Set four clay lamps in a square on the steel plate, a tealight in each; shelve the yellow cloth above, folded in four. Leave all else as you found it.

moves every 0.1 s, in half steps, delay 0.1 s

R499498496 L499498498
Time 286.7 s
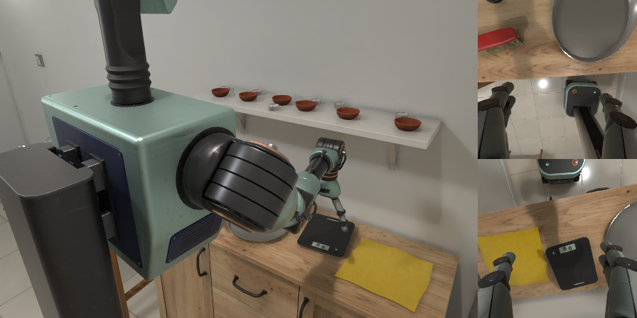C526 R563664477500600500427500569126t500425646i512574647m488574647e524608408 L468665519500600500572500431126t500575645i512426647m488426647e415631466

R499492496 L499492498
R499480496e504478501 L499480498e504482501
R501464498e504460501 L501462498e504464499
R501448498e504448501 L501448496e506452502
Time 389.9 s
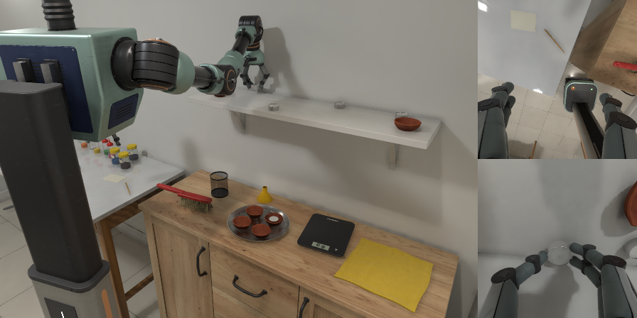C526 R515585601510598518411500545032t500478645i512527646m488526647e482563525 L349643598500600500594500466126t500575645i512426647m488426647e322610528

R503494488509490496500
R504490487514488496500
R503492482516484494500
R505490476518480495500
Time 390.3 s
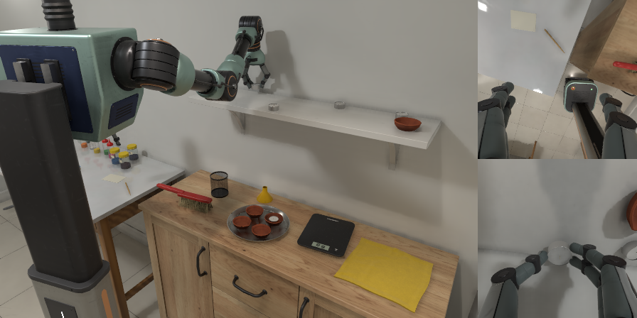C526 R516584600510596525408500539032t500478645i512527646m488526647e483568522 L349643598500600500594500466126t500575645i512426647m488426647e322610528

R504488472518478495500
R503488468520476495500
R499486460520476495500
R495486453520476495500
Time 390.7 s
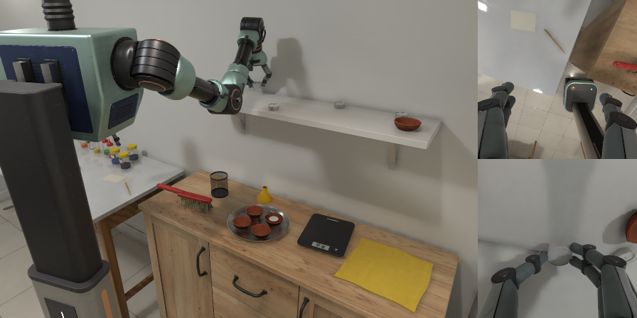C526 R516582595509591540403499524032t500478645i512527646m488526647e486578515 L349643598500600500594500466126t500575645i512426647m488426647e322610528

R489486438520474497500
R483490424517472499500
R476490412513472500500t500505499m500495499
R469490406508474500500i500496499
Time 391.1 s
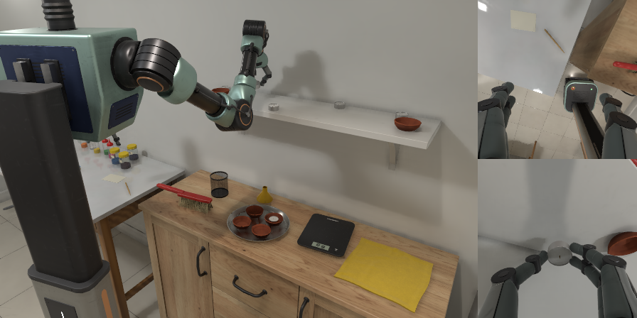C526 R514580584503585553400500507032t500478645i512527646m488526647e495587501 L349643598500600500594500466126t500575645i512426647m488426647e322610528

R467488407501478502500
R464490408497480503500
R462494410493482502500
R460498409490486499500
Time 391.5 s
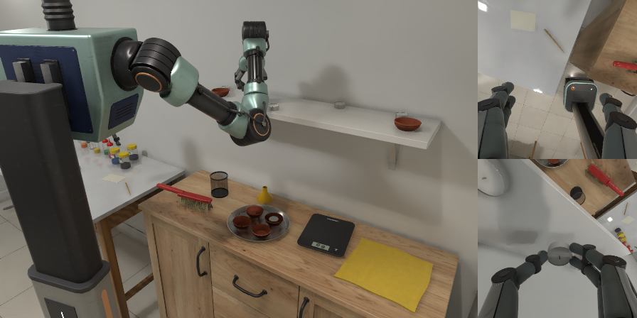C526 R508578566495583555400500490031t500478646i512526646m488526647e507589482 L349643598500600500594500466126t500575645i512426647m488426647e322610528

R461508412484490499500
R468520418482494499500
R478546433480498498500
R491570454480504498500
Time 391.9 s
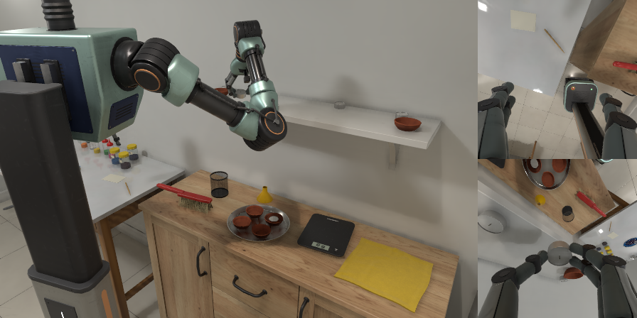C526 R500580548492588547402500482031t500478646i512526646m488526647e515585466 L349643598500600500594500466126t500575645i512426647m488426647e322610528

R500586473482508499500i500497500
R504592487486510498500t500504499i500498500m500496499
R508594494490512499500
R511596499492516500500
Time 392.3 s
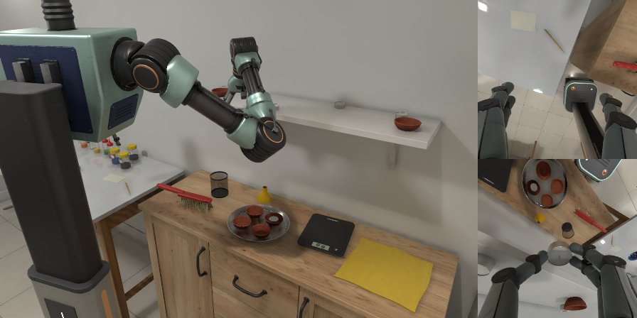C526 R499596542495593536401500486031t500478646i512527646m488526647e512590459 L349643598500600500594501466126t500575645i512426647m488426647e322610528

R512594501492518500500i500497499
R510594501494518498500t500505499m500495499
R510594503496518499500i500496499
R512596503496518499500t500506498i500497499
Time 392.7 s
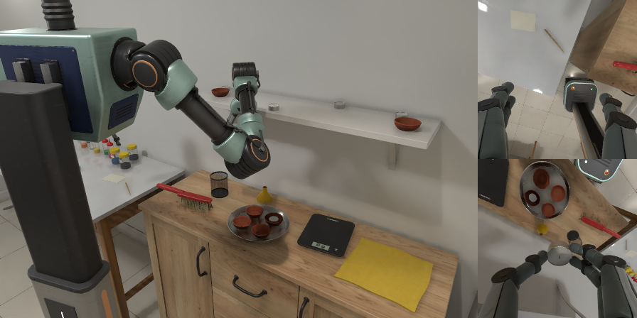C526 R502616542498595531400499498031t500477646i512526646m488526647e501601456 L349643598500600500594500466126t500575645i512426647m488426647e322610528

R512598503498520499500
R512596503498520499500
R511596505498520499500
R510594509498520499500
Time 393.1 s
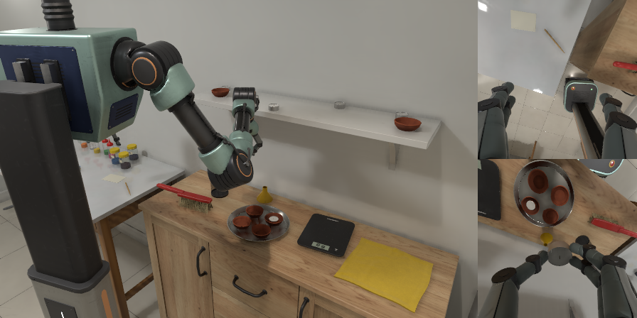C526 R504637543502596529401499512031t500478646i512526646m488526647e490609453 L349643598500600500594500466126t500575645i512426647m488426647e322610528

R510594509500522500500
R510594509500522500500
R512594508498520499500
R512592508496518499500
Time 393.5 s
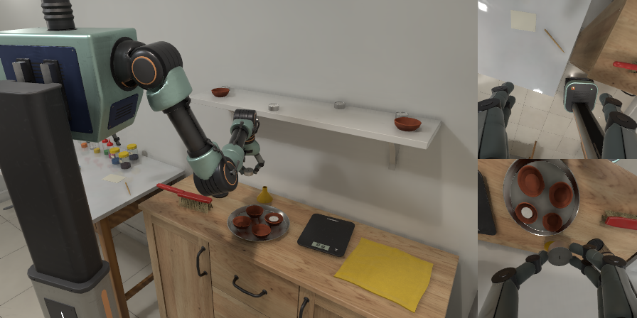C526 R507657545506596527404499526031t500478645i512526646m488526647e481613454 L349643598500600500594500466126t500575645i512426647m488426647e322610528

R512586510496518501500
R511574512496516501500
R513568514496514501500
R513562514495512503500
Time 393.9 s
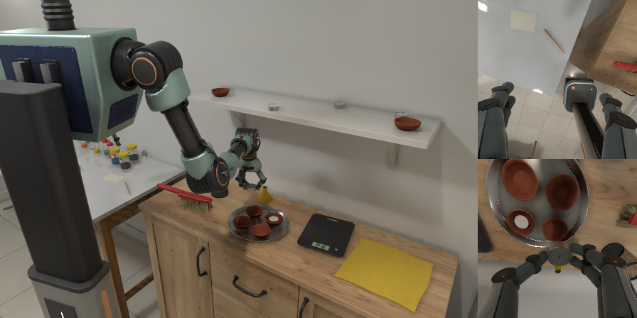C526 R509675548509597523408499538031t500478645i512526646m488526647e475615461 L349643598500600500594500466126t500575645i512426647m488426647e322610528

R510556509496508501500
R505550506498504501500
R502540501500502500500
R502530499
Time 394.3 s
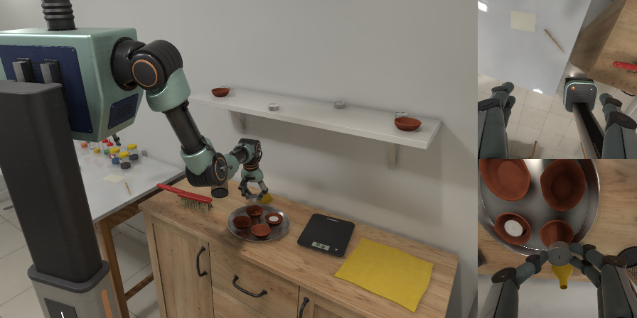C526 R511688550508598519410499544031t500478645i512526646m488526647e474614468 L349643598500600500594500466126t500575645i512426647m488426647e322610528

R501524498t500503499i500498500m500496499
R501516498
R501508498
R501502498
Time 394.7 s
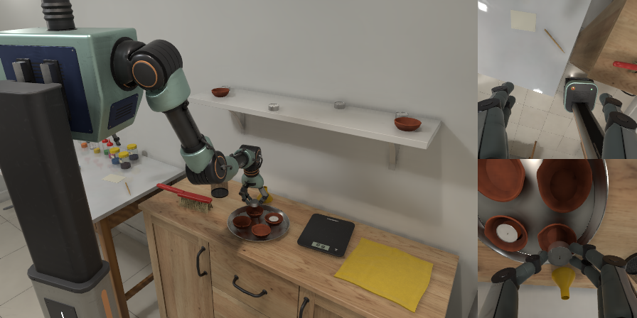C526 R512693550509598519410499544031t500478645i512526646m488526647e474614470 L349643598500600500594500466126t500575645i512426647m488426647e322610528

hold
hold
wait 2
R499506496
R498514493
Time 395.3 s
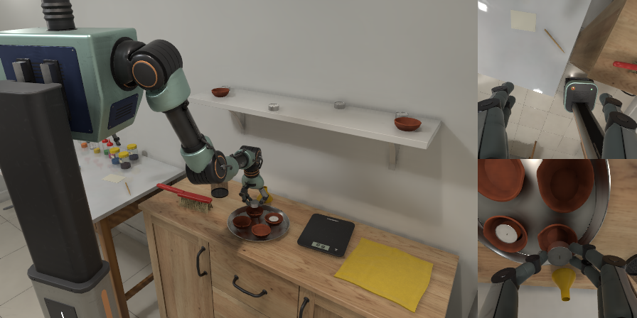C526 R512694550509598519410499544031t500477646i512526646m488526647e474614470 L349643598500600500594500466126t500575645i512426647m488426647e322610528

R498518493
R500516494
R501512496
R501510496
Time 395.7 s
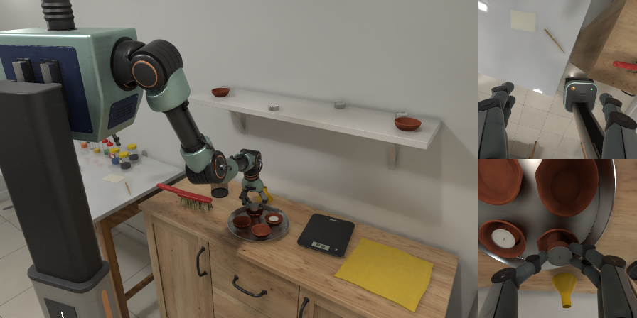C526 R512697549509598519410499544031t500477646i512526646m488526647e474614471 L349643598500600500594500466126t500575645i512426647m488426647e322610528

R501506498
R501504498
hold
R499500498
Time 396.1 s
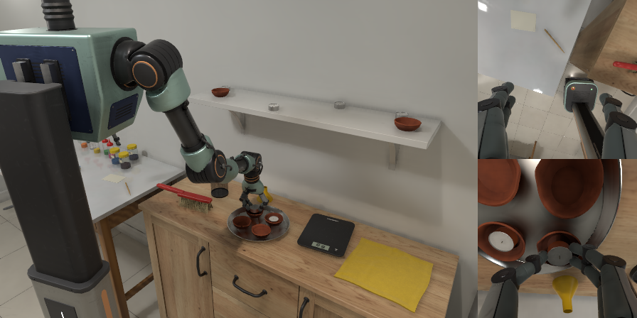C526 R512699549509598519410499544031t500477646i512526646m488526647e474614471 L349643598500600500594500466126t500575645i512426647m488426647e322610528

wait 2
Rt500503499m500497499
Rt500501500i500499500m500499500
Rt500499500i500501500m500501500
Rt500498500i500503500m500502500
Rt500497500i500504500m500504500
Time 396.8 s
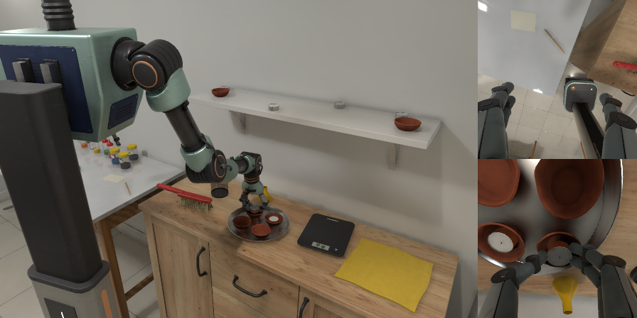C526 R512699549509598519410499544033t500477646i512526646m488526647e474614471 L349643598500600500594500466126t500575645i512426647m488426647e322610528

Rt500495500i500505500m500505500
Rt500495500i500506500m500503500
Rt500495500i500506500m500501500
Rt500495501i500506501
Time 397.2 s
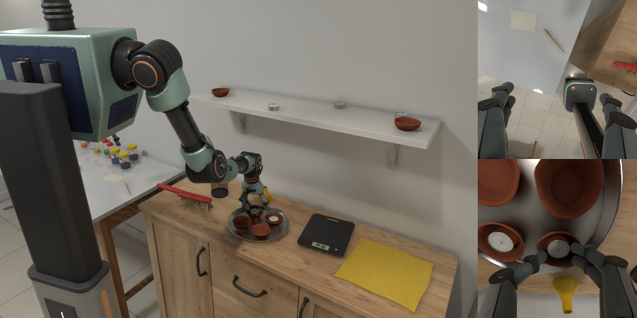C526 R512699549509598519410499544038t500475645i512528646m488530647e474614471 L349643598500600500594500466126t500575645i512426647m488426647e322610528

Rt500495501i500507501
Rt500495501
Rt500494501i500507501
Ri500508501
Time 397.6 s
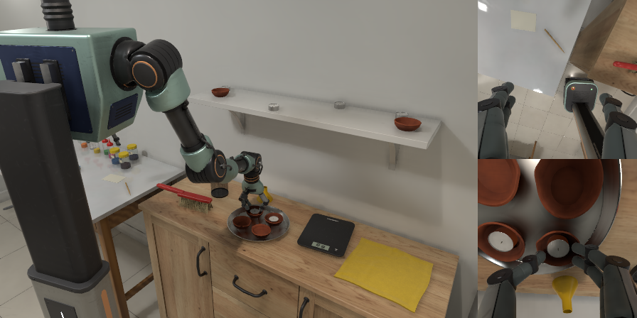C526 R512699549509598519410499544042t500472645i512531646m488530647e474614471 L348643598500600500594500466126t500575645i512426647m488426647e322610528

Ri500506501
hold
hold
R498486499t500501500i500501501m500499500
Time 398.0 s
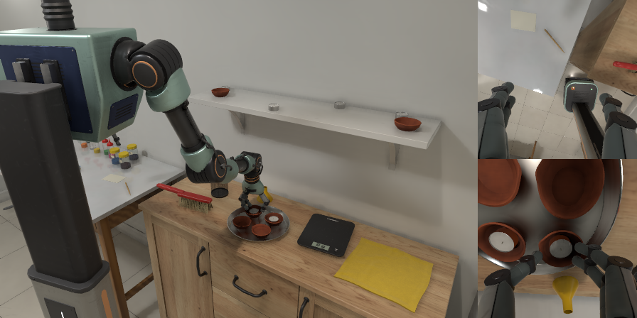C526 R512699549509598519410499544047t500468646i512535646m488530647e474614471 L349643598500600500594500466126t500575645i512426647m488426647e322610528

R498470499499500498500t500505499i500497500m500496500
R500452500t500507498i500494499m500495499
R496438499501498498500
R487422496504488499500t500497500i500497500m500502500
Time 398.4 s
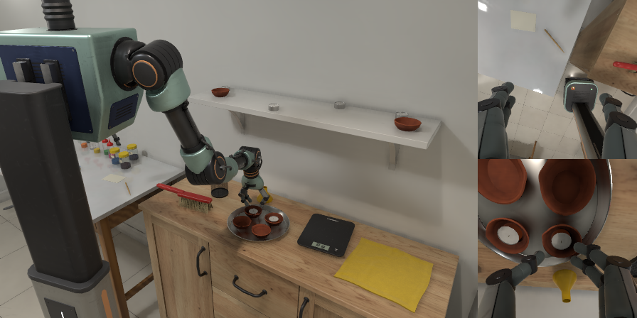C526 R512693549510598519410501544039t500473645i512532646m488527646e474614469 L349643598500600500594500466126t500575645i512426647m488426647e322610528

R474406497507480498500t500495501
R466400496507474498500
R463400499509470498500
R460400501509468498500
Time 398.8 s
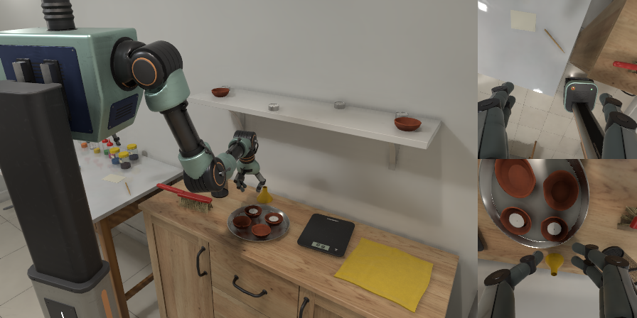C526 R507674549508597524405500531043t500470645i512530647m488529647e473616461 L349643598500600500594500466126t500575645i512426647m488426647e322610528

R460398501509468498500
R460400501508470500500
R460400501508468500500
R460398501508468500500
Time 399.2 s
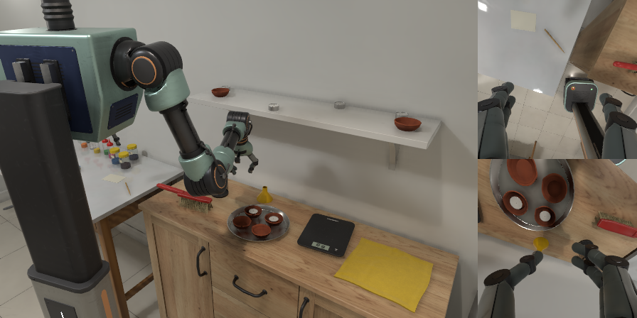C526 R498654550503595532400500509043t500469645i512530647m488529647e474616457 L349643598500600500594500466126t500575645i512426647m488426647e322610528

R464398502508468500500
R464398502510468501500
R463402504510470503500
R461400505512470503500
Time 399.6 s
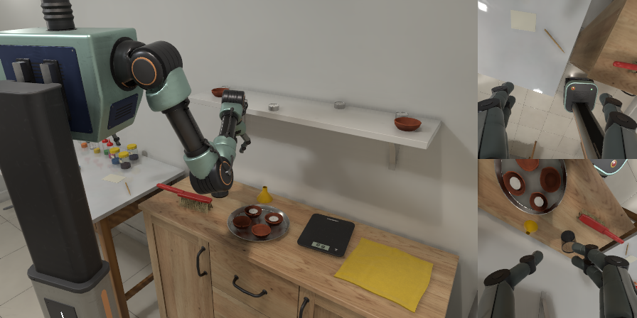C526 R491633550495592538401500486043t500469645i512530647m488529647e478614458 L349643598500600500594500466126t500575645i512426647m488426647e322610528

R461400505512472503500
R463400506513472504500
R467402507513474506500
R468402509514476508500
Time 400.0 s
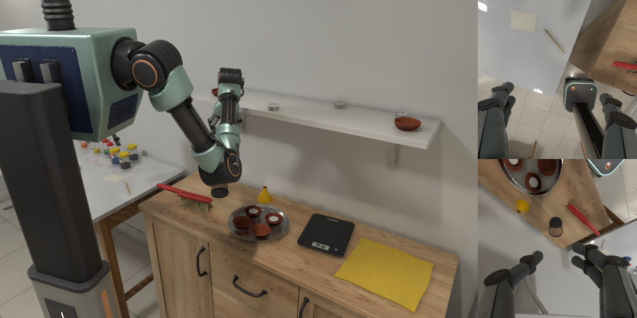C526 R483613552485589544406501467043t500469645i512530647m488529647e484611464 L349643598500600500594500466126t500575645i512426647m488426647e322610528

R469398514516480509500
R472398519518486509500
R474402526520494510500
R483412543520500510500
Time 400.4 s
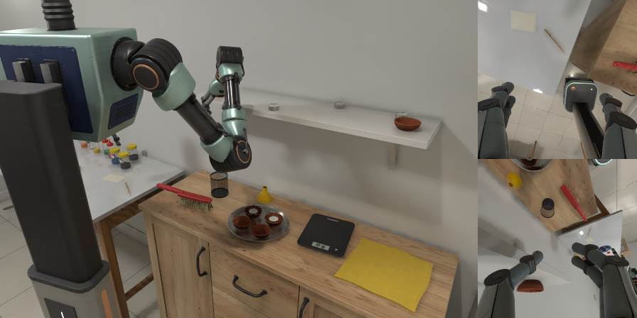C526 R477593556475582551410500456043t500469645i512530647m488529647e491606473 L349643598500600500594500466126t500575645i512426647m488426647e322610528

R496424563520504510500
R509448582515510506500
R519466593509518505500
R519482597504522501500
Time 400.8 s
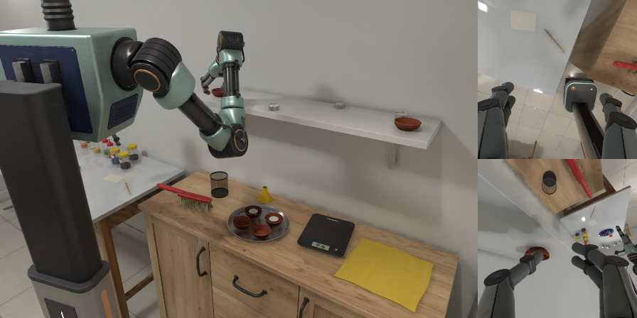C526 R477579570473574561408500460043t500469645i512530647m488529647e489601487 L349643598500600500594501466126t500575645i512426647m488426647e322610528

R517492597498526499500
R515496596491528495500
R513498589485530494500
R510500580483530495500
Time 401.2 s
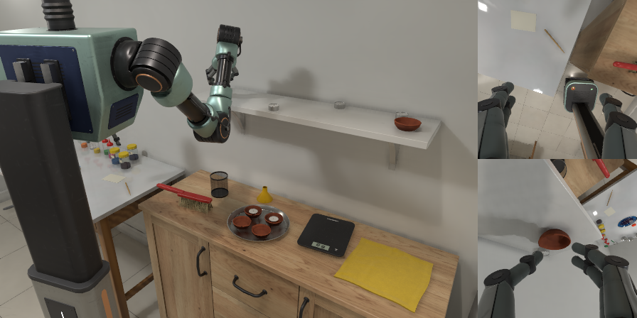C526 R481577591484576562403499476043t500469645i512530647m488530647e476596505 L349643598500600500594501466126t500575645i512426647m488426647e322610528

R509502569480530496500
R507504562478530496500
R506506556476530497500
R504508549478528498500
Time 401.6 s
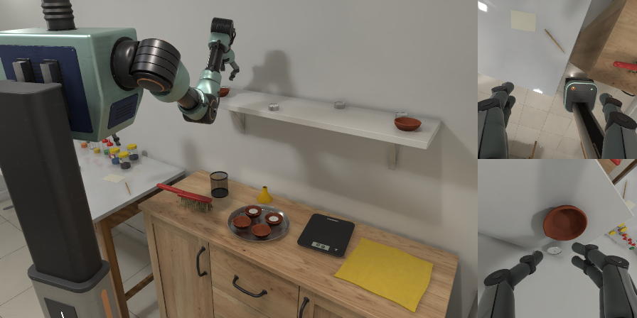C526 R482578605497585552400499496043t500469645i512530647m488530647e466585519 L348643598500600500594500466126t500575645i512426647m488426647e322610528

R502508544479526500500
R501508538481524501500
R501506534483522501500
R501506525485518500500
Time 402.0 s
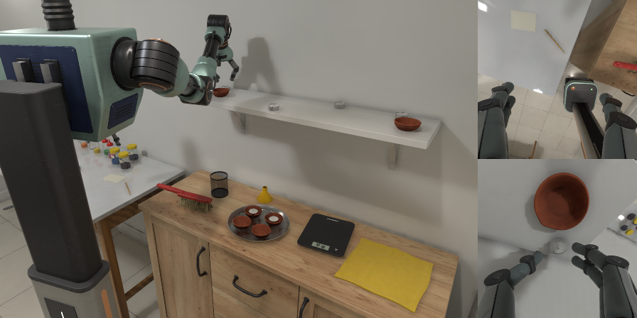C526 R483580615505592538401499514043t500469645i512530647m488530647e463571527 L348643598500600500594500466126t500575645i512426647m488426647e322610528

R500504521489516501500
R499502516491514502500
R500502513493512502500
R500502506495508503500
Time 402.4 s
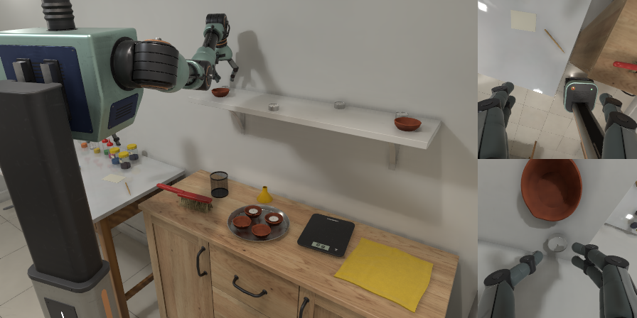C526 R483582619508595529403500525043t500469645i512530647m488530647e463560531 L348643598500600500594500466126t500575645i512426647m488426647e322610528

R499502504498506501500
hold
R501498498500500500500
hold
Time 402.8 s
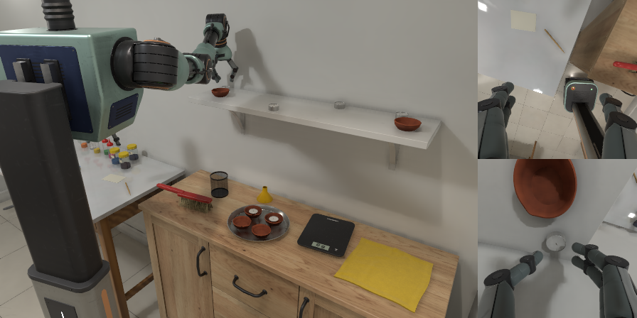C526 R482582621508596527404500529043t500469645i512530647m488530647e463555532 L348643598500600500594500466126t500575645i512426647m488426647e322610528

hold
R502498494500500500500
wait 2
R502496494
hold
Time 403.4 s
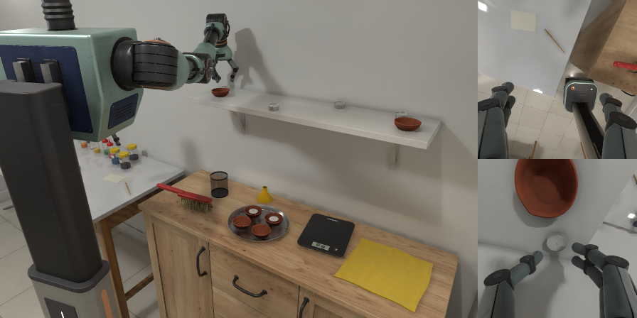C526 R483582621508596527404500529043t500469645i512530647m488530647e463555532 L348643598500600500594500466126t500575645i512426647m488426647e322610528

hold
hold
R499508496t500493500i500507500m500508500
R499518498
R499526498
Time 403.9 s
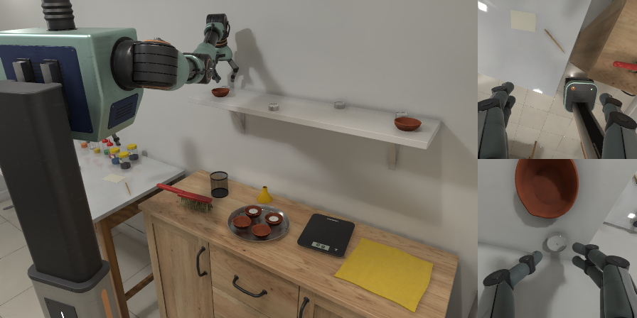C526 R483583621508596527404500529049t500466645i512533647m488532647e463555532 L348643598500600500594500466126t500575645i512426647m488426647e322610528

R499524496t500497500m500503500
R499524496
R501520498
R501520498
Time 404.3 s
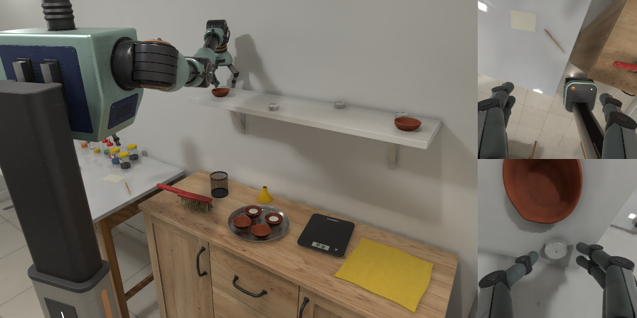C526 R482588621508596527404500529057t500462645i512537647m488537647e463558532 L348643598500600500594500466126t500575645i512426647m488426647e322610528

R501514496
hold
hold
Rt500504500i500496500m500496500
Rt500505500i500495500m500495500
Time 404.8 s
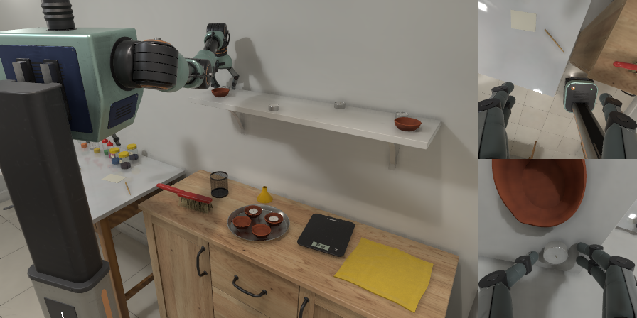C526 R482591621508596527404500529058t500462645i512537646m488537647e463559531 L348643598500600500594500466126t500575645i512426647m488426647e322610528

Rt500505500m500495500
Rt500505500i500495500m500495500
Rt500505500i500495500m500495500
Rt500505500i500495500m500495500
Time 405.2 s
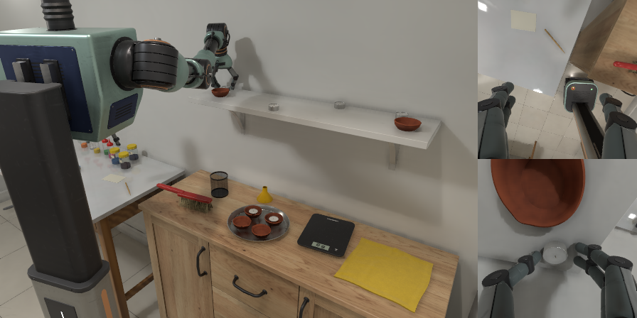C526 R482591621508596527404500529049t500467645i512534646m488532647e463559531 L348643598500600500594500466126t500575645i512426647m488426647e322610528

Rt500505500i500495500m500495500
Rt500505500i500495500m500495500
Rt500505500i500495500m500495500
Rt500505500i500495500m500495500
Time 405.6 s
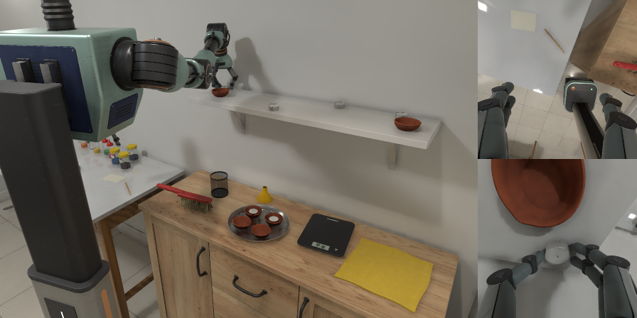C526 R482591621508596527404500529038t500473645i512531646m488526647e463559531 L348643598500600500594500466126t500575645i512426647m488426647e322610528

Rt500501500i500495500m500498500
Rt500499500i500495500m500500499
Rt500499500i500495500
Ri500495500
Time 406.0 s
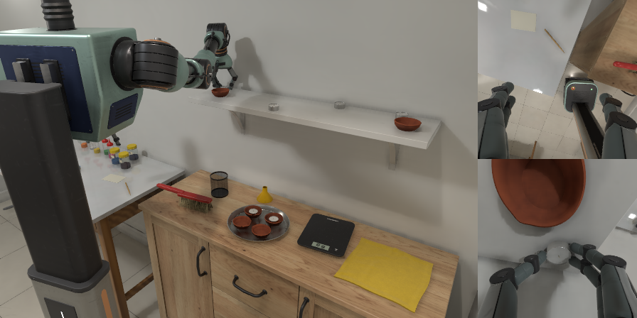C526 R482591621508596527404500529034t500475646i512526646m488525647e463559531 L348643598500600500594500466126t500575645i512426647m488426647e322610528

hold
Rt500503499i500499500m500499500
Rt500507498i500497499m500497500
hold
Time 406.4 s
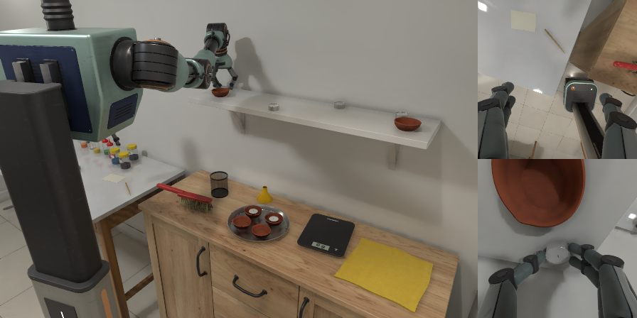C526 R482591621508596527404500529034t500474646i512525647m488525646e463559531 L348643598500600500594500466126t500575645i512426647m488426647e322610528

R502496494502498501500i500496499m500496499
R500492494i500495499
R499486496t500504499i500496499
R499480496500500500500t500503499m500497499
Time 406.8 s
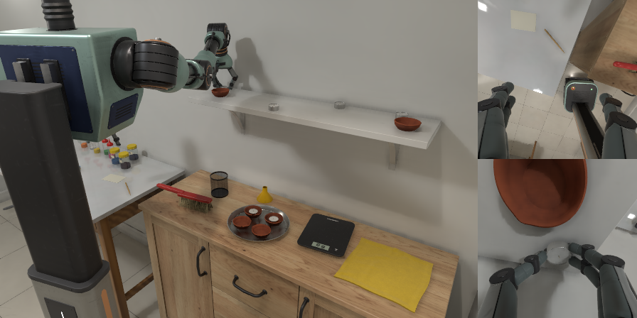C526 R483590621507596527404499528032t500476645i512525646m488525646e463560531 L349644598500600500594500466126t500575645i512426647m488426647e322610528

R500476494
R500474494
R502472494m500498500
R502474494
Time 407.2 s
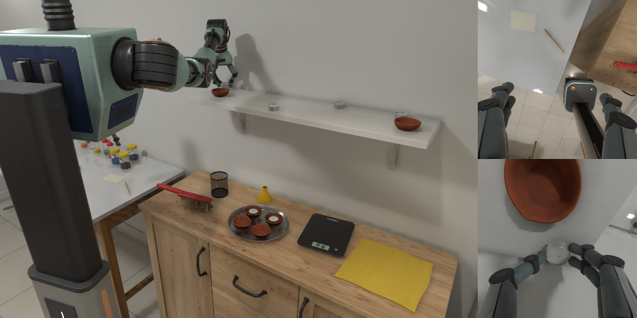C526 R482586621507596527404499528032t500475645i512525646m488524646e463558532 L348643598500600500594500466126t500575645i512426647m488426647e322610528

R500476492
R498480493
R498486493
hold
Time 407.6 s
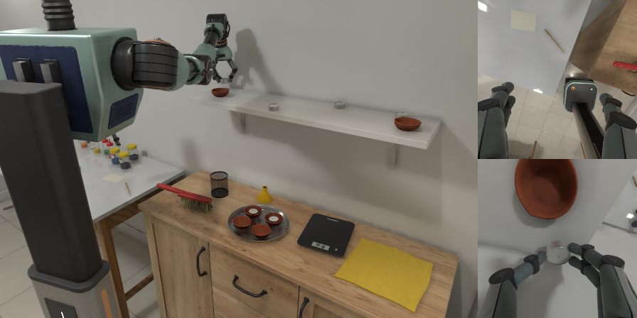C526 R482582620507596527404499528032t500475645i512525646m488525646e463556532 L348643598500600500594500466126t500575645i512426647m488426647e322610528

hold
hold
R500498492502498501500
R502496486504494499500
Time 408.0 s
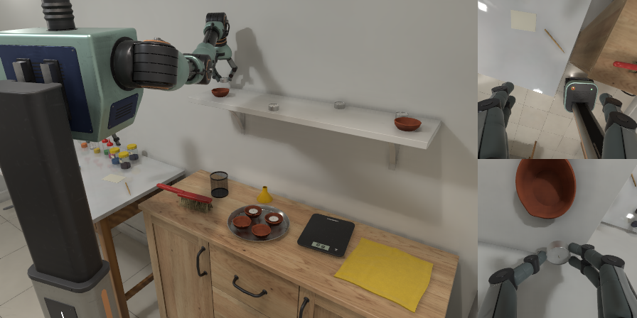C526 R482581620507596527404499528032t500475645i512525646m488525646e463556532 L348643598500600500594500466126t500575645i512426647m488426647e322610528

R502494478509488498500
R502490473511486497500
R502490465516482496500
R503490461518480497500
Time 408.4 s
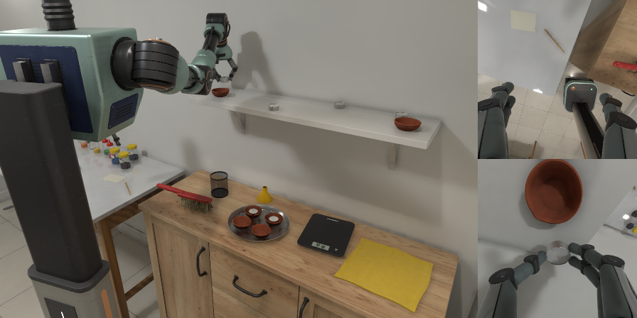C526 R482580617506594534402499520032t500475645i512525646m488525646e463564530 L348643598500600500594500466126t500575645i512426647m488426647e322610528

R505492456519476499500
R506490452519476499500t500504499m500496499
R505494447521476500500m500497499
R504494445521474500500m500496499
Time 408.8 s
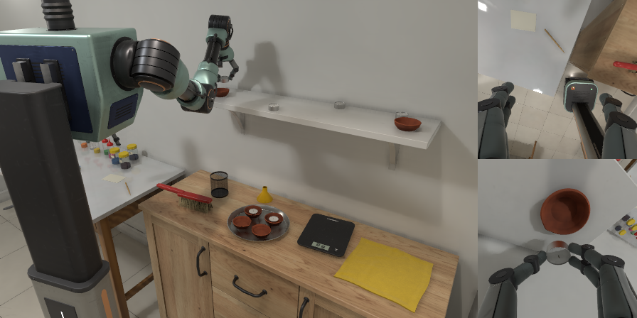C526 R483578608501588548400499503032t500475645i512525646m488524646e464577524 L348643598500600500594500466126t500575645i512426647m488426647e322610528

R503496440520474502500t500505499
R502494436520474502500i500496499
R499496427520474504500
R495496417518472503500
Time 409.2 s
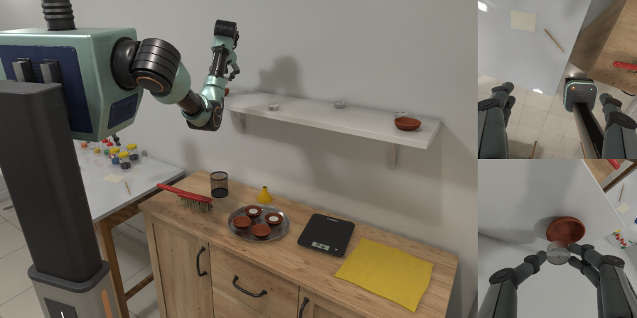C526 R483577597490580560401499485032t500476645i512525646m488524646e470589514 L348643598500600500594500466126t500575645i512426647m488426647e322610528

R489496409513474504500m500496499
R485498404507474504500
R480504398501476502500
R479510400498480501500
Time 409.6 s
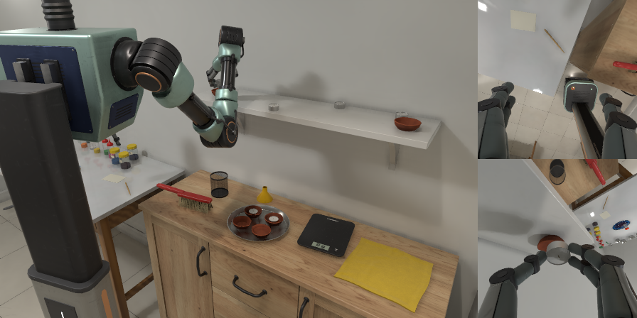C526 R480577578478574563406500467032t500476645i512524646m488524646e482598499 L349643598500600500594500466126t500575645i512426647m488426647e322610528

R483524408492484500500
R488538413487486496500
R499556431483492493500
R509570446481496492500
